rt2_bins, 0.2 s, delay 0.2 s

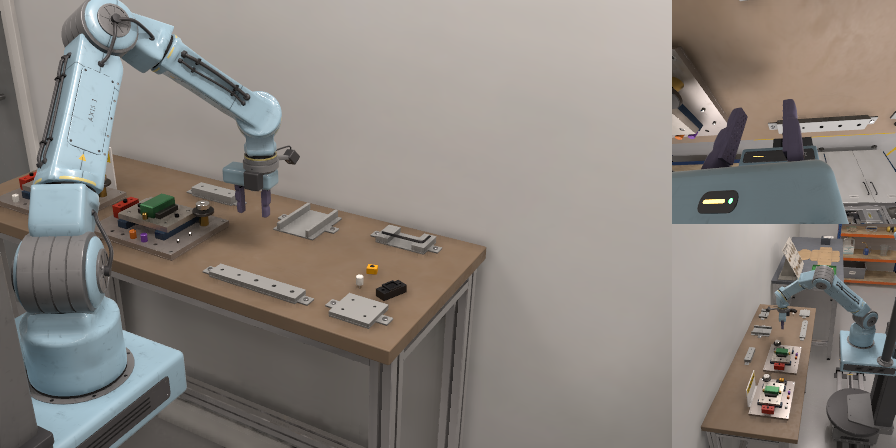R 548 -13 88, 0 0 -100, 11 -99 0, 44. Base. Camera -611 -850 743, 78 45 -43, 50 -87 0

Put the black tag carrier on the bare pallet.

0 128 97 126 128 128 156 81 128 128 128
